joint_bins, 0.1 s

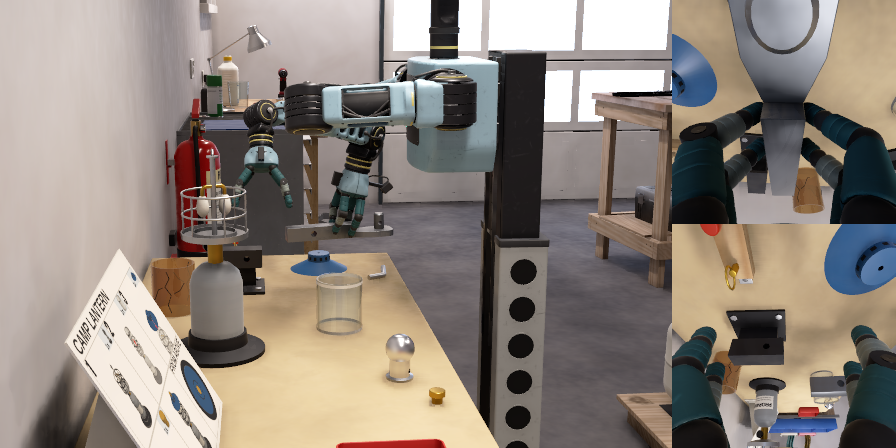R joints 59 63 -66 104 -84 75 33, 463 -212 175, -2 42 -91, -100 -4 0, 112, tips 19 -66 131, 19 66 131, -19 66 131, -19 -66 131. L joints 89 1 -107 121 -111 86 -136, 276 -45 146, 25 5 -97, -18 98 1, 25, tips 19 20 131, 19 -21 131, -19 -21 131, -19 20 131. Torso joints 724. Base. Camera 363 1995 614, -4 -98 -22, -100 4 0

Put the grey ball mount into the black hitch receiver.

128 128 128 128 128 128 128 255 128 128 128 128 128 128 128 128 128 128 128 128 128 128 128 128 128 128 128 22 128 128 128 128 128 128 128 128 128 128 128 128 128 131 126 128
